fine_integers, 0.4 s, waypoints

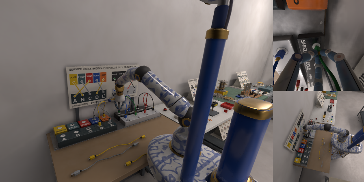R 700 22 93, 23 -14 -96, 82 -50 27, 7, tips 0 -12 148, 11 7 148, -9 5 148. Base. Camera -284 596 611, 76 -58 -30, -59 -81 6
70007,2220,9280,25252,14118,1964,747,0,-1190,14767,1134,708,14801,-864,491,14756,0,0,0

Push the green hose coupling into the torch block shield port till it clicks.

70033,2209,9208,25252,14117,1961,0,0,-94,14293,-138,-104,14069,257,-177,14016,1,-4,-1
